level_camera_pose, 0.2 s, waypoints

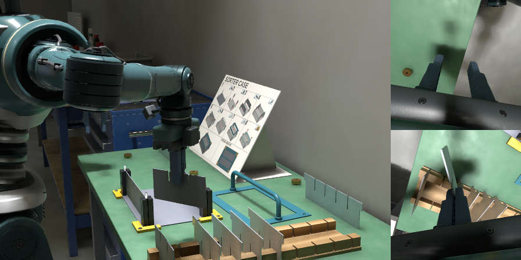R -45 366 1120, 0 100 0, 52 0 85, 1. L -323 384 1688, 0 100 0, -94 0 -33, 40. Base. Camera 529, -1 23 97, 100 3 0
R489592530500600500552500585001 L419596672500600500406500467040 B500500500

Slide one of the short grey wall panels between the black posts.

R488590543500600500525500597000
